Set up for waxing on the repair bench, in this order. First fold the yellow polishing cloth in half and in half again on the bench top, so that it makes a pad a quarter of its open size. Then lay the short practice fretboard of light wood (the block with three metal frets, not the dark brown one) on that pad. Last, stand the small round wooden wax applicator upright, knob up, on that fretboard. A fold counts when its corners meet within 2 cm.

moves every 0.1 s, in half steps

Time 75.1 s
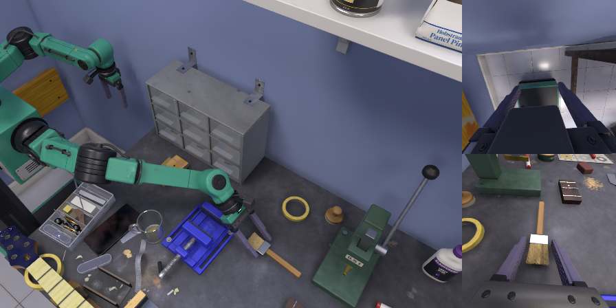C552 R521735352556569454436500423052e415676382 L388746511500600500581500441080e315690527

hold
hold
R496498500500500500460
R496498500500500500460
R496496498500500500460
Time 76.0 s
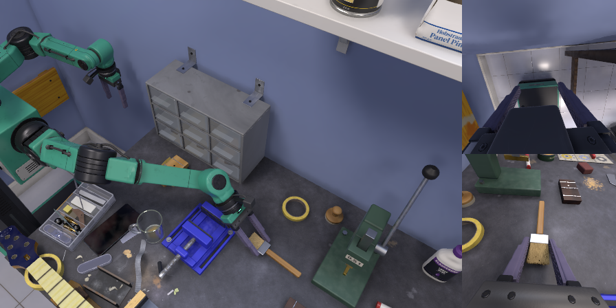C552 R521735352555569454436500423041e415676382 L388746511500600500581500441080e315690527

R498486500
R498484500
hold
hold
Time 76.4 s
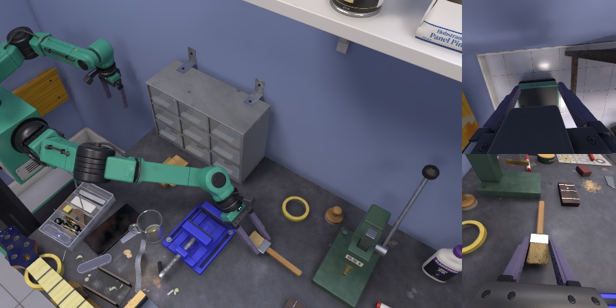C552 R521732352556569454436500423041e414675382 L388746511500600500581500441080e315690527

hold
R498496498
Re503492512
Re506486520
R496496502
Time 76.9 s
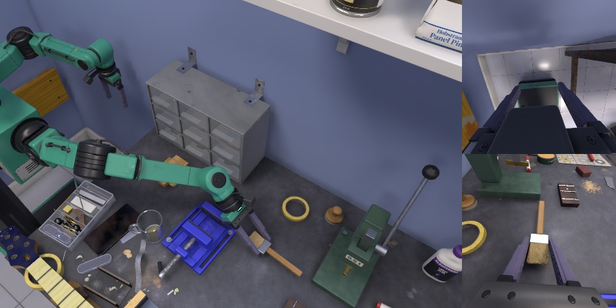C552 R521732352555569454436500423041e415674384 L388746511500600500581500441080e315690527

R499482508506500495500
R504468518513500493500
R511456529523500488500
R516450539531500483500
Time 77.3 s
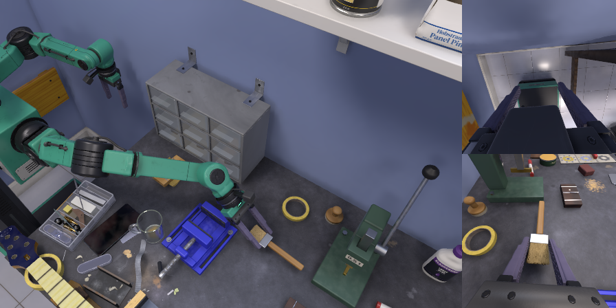C552 R522728355558570458436507423041e413672383 L388746511500600500581500441080e315690527

R520460546536500479500
R523474548540500478500
R525488548542500476500
R524492546544500476500
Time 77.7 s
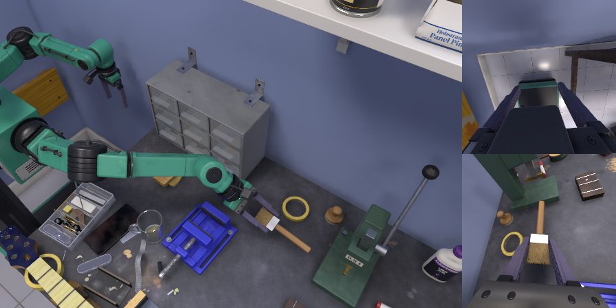C552 R528721366570568479440541431041e411672380 L388746511500600500581500441080e315690527

R522492546544500476500
R522490546542500476500e499510492
R522490546542498476500e502510496
R524490546542498476500e504514496
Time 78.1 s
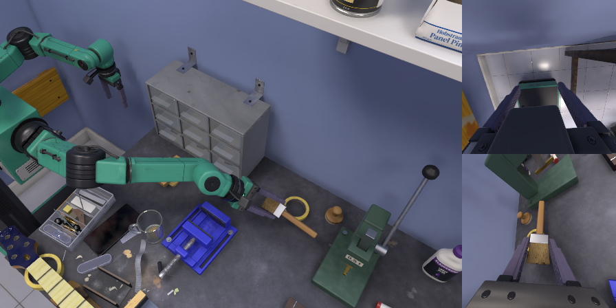C552 R534720376581558500450570449041e411674378 L388746511500600500581500441080e315690527

R522490546542500476500e506510499
R522490544542500476500e514492525
R522492544540500478500e527480552
R524490546538500478500
